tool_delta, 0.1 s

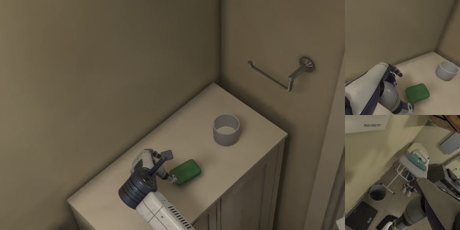R 451 1140 1304, 0 100 0, -74 0 68, 96, tips 15 -12 123, 21 106 124, 4 106 125, -13 107 122, -28 104 102. L -108 1301 860, 51 80 32, 54 0 -84, 51, tips 15 -2 124, 16 -92 125, 6 -44 74, -10 -40 66, -22 -39 60. Camera 1396, -5 78 62, 100 7 0

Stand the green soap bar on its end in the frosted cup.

R500500500 L495496508500501501501t500500500i500500500m500500500r500500500l501500499
